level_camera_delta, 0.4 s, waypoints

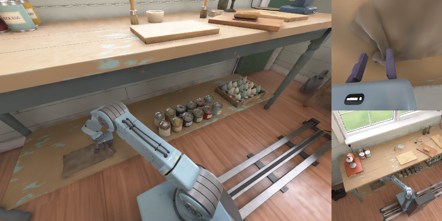R -425 767 440, 0 100 0, -90 0 -44, 45. Base. Camera 1015, 0 70 71, 100 0 0

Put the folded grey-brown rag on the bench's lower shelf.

R500489500500500500500 B500500500
